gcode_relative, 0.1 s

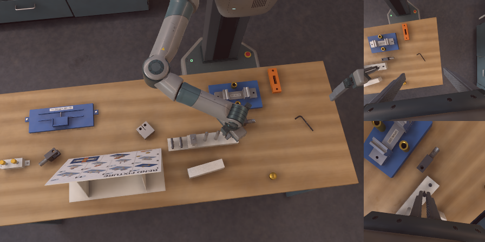R 655 -161 66, 0 0 -100, 86 51 0, 12. L 644 249 376, 0 0 -100, 0 100 0, 128. Base. Camera 1017 -410 1413, -32 4 -95, 12 99 0

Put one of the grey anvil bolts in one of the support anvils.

T1 G91 G1 X-8.9 Y0.1 Z11.0 A0.0 B0.0 C5.5 S0.5
